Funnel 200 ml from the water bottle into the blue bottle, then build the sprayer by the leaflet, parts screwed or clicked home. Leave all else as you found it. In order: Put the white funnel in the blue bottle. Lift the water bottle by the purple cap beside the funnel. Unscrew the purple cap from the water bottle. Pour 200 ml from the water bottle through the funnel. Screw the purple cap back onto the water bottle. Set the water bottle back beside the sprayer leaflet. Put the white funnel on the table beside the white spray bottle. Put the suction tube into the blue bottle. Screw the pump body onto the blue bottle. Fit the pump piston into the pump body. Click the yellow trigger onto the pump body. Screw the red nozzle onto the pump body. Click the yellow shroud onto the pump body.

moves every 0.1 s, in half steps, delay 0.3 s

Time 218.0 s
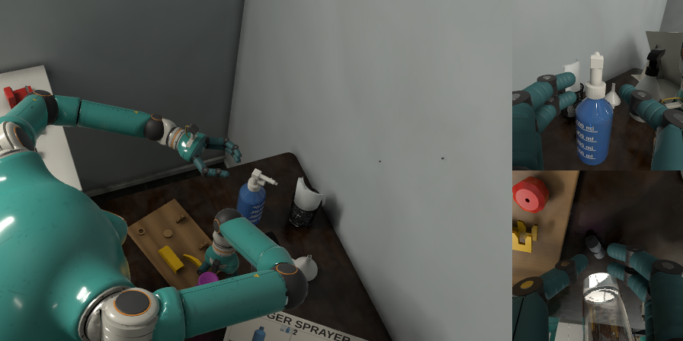C554 R522895434494595469590491458021t500481645i512518647m488518647e553801394 L525850502589499455455501411047t500533646i512468647m488469646e401832522

hold
hold
hold
hold
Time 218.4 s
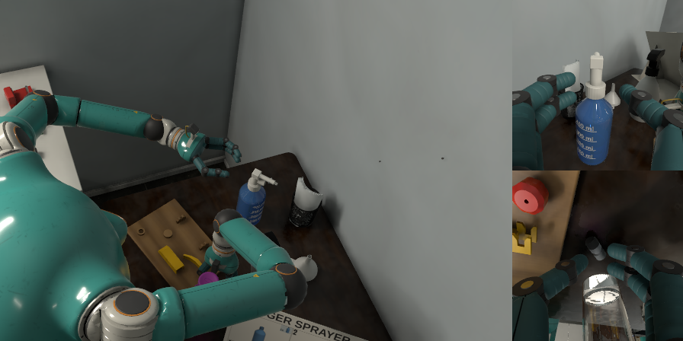C554 R522896433494595469590491458021t500481645i512519646m488518647e553801394 L525850502589499455455500411047t500533646i512468647m488469646e401832522

hold
hold
R500502498
hold
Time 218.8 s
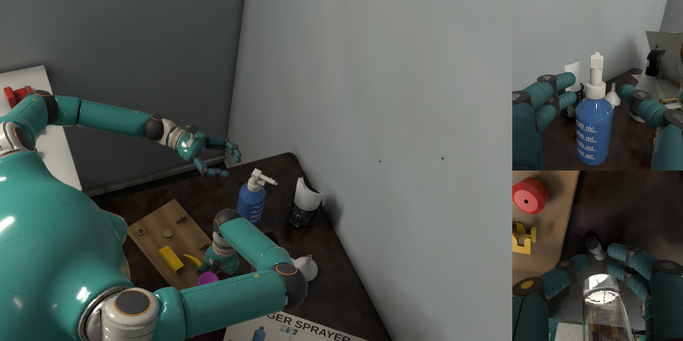C554 R522896433494595469590491458021t500481645i512519646m488518647e553801394 L525850502589499455455501411047t500533646i512468647m488469646e401832522

R500504498
Rt500504500i500495500m500495500
hold
R500502500t500504500m500495500
